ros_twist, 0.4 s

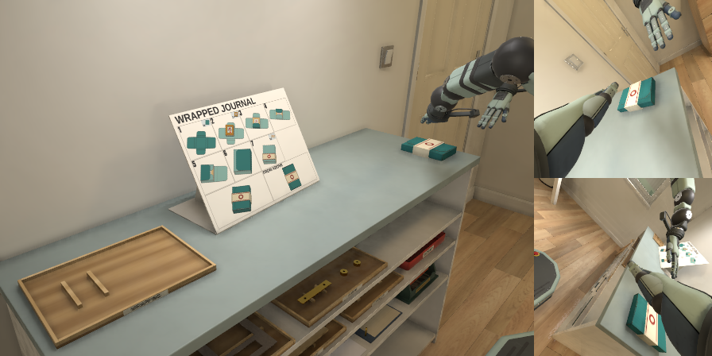R 449 -132 974, -8 0 -100, 5 100 0, 25, tips 47 87 63, 23 121 81, 3 129 85, -14 120 84. L 525 140 976, 3 -21 -98, -66 73 -18, 24, tips 47 -87 62, 22 -120 81, 4 -127 88, -15 -122 82. Base. Camera -64 1372 1397, 68 -61 -40, -67 -75 0

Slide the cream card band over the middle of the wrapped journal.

right_twist: {linear: {x: -0.003, y: -0.001, z: 0.007}, angular: {x: 0.00, y: 0.00, z: 0.00}}
right_gripper: {position: 0.025}
right_thumb: {thumb_x: 0.000, thumb_y: 0.000, thumb_z: 0.000}
right_index: {index_x: 0.000, index_y: 0.000, index_z: 0.000}
right_middle: {middle_x: 0.000, middle_y: 0.000, middle_z: 0.000}
right_ring: {ring_x: 0.000, ring_y: 0.000, ring_z: 0.000}
left_twist: {linear: {x: 0.000, y: 0.004, z: 0.003}, angular: {x: 0.00, y: 0.00, z: 0.00}}
left_gripper: {position: 0.024}
left_thumb: {thumb_x: 0.000, thumb_y: 0.000, thumb_z: 0.000}
left_index: {index_x: 0.000, index_y: 0.000, index_z: 0.000}
left_middle: {middle_x: 0.000, middle_y: 0.000, middle_z: 0.000}
left_ring: {ring_x: 0.000, ring_y: 0.000, ring_z: 0.000}
cmd_vel: {linear: {x: 0.000, y: 0.000}, angular: {z: 0.000}}
